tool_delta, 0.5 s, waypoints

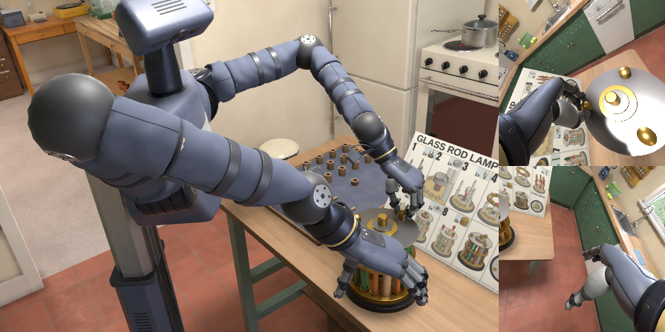R 143 552 541, 0 100 0, 100 0 -3, 96, tips 15 -12 123, 21 106 124, 4 106 125, -13 107 122, -28 104 102. L 300 689 925, 0 100 0, -75 0 66, 10, tips 16 -35 124, 24 -64 127, 5 -54 124, -10 -43 56, -22 -42 51. Base. Camera 892, -5 49 87, 99 11 0

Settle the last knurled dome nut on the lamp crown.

R500499500500500500500 L502502498500500501525t499513500i498487499m500480500r500501504l500501503 B500500500
